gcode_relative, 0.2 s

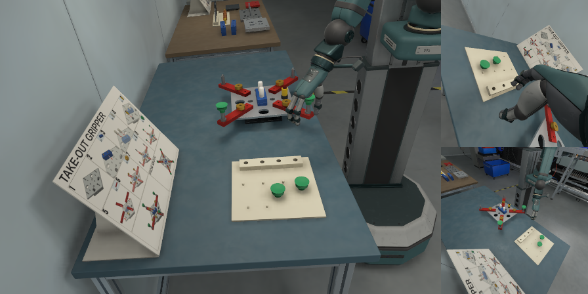R 379 -423 142, 0 -1 -100, 59 -81 0, 64, tips 15 8 125, 24 86 125, 6 86 125. Base. Camera 1185 -547 642, -79 -14 -59, -9 99 -11

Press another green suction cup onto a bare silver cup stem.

G91 G1 X44.5 Y-8.2 Z-11.2 A0.1 B0.2 C3.1 S64.1
